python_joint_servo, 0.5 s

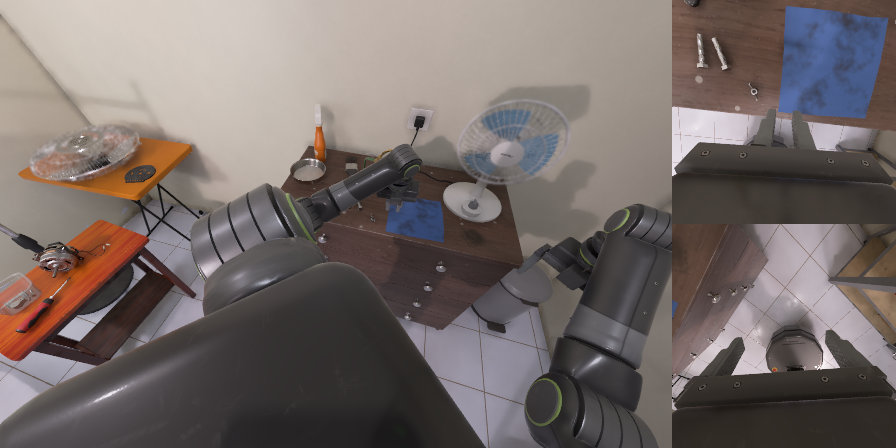R joints 57 -20 60 -6 -115 26, 598 43 979, 0 0 -100, 0 -100 0, 110. L joints 18 40 98 33 -105 55, 508 453 909, 16 14 -98, 74 -67 3, 22. Torso joints 762. Camera 93 71 1468, 30 56 -77, 88 -48 0
right.servo_j([1.000, -0.342, 1.049, -0.096, -2.004, 0.451])
right.gripper.move(0.110)
left.servo_j([0.306, 0.704, 1.711, 0.577, -1.827, 0.956])
left.gripper.move(0.022)
torso.move(0.762)

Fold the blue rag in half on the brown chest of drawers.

left.servo_j([0.273, 0.605, 1.546, 0.461, -1.661, 0.853])
